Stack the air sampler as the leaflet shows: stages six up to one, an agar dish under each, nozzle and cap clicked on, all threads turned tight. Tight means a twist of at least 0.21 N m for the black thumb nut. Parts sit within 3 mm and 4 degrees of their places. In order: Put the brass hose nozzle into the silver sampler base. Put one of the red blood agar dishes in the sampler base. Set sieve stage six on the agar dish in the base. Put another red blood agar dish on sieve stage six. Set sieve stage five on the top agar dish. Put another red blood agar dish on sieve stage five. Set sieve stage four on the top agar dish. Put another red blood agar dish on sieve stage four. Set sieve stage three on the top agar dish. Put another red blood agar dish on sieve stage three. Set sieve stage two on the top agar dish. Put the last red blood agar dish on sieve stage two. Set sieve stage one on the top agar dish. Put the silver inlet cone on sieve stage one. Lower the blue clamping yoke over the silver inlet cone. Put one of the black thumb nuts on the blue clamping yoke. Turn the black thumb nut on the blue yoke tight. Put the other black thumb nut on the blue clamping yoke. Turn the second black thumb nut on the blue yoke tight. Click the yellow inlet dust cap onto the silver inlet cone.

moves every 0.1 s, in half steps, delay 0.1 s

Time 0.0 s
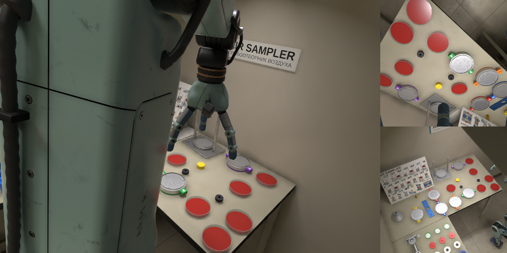C525 R512565370500600500417500556142t500418647i571541647m429541647e488485288

hold
B501501500
B502504500
B504508500
B507511500
B509515500
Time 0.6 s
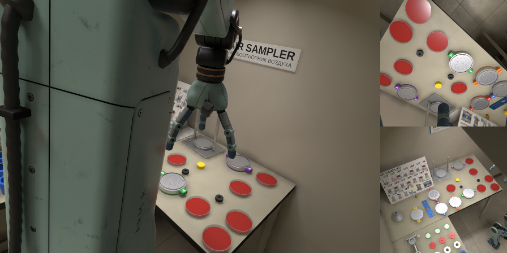C525 R512565371500600500417500556142t500418647i571541647m429541647e487485290

B511519500
B513522500
B515525500
B517528500
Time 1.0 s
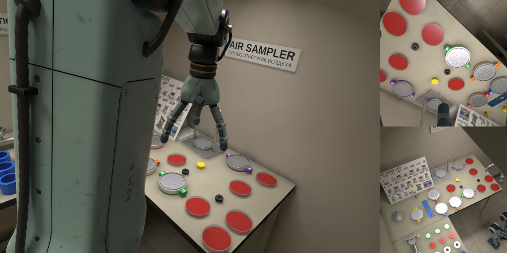C525 R508565380500600500417500556142t500418647i571541647m429541647e484485298

B518531500
B519532500
B520534501
B521536501
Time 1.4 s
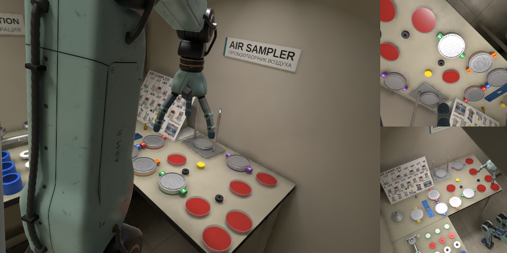C525 R501565394500600500417500556142t500418647i571541647m429541647e477485312

B522537500
B523538500
B523538500
B523538500
